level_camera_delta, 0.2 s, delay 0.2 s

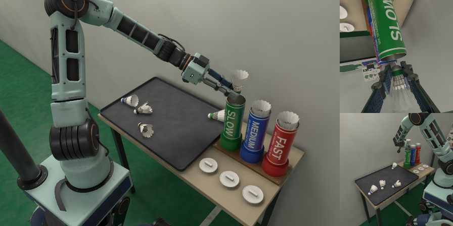R 188 565 748, 83 44 -34, 38 0 92, 25. Camera 845, -4 66 75, 100 6 0

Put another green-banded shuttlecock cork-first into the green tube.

R500508500500500500540
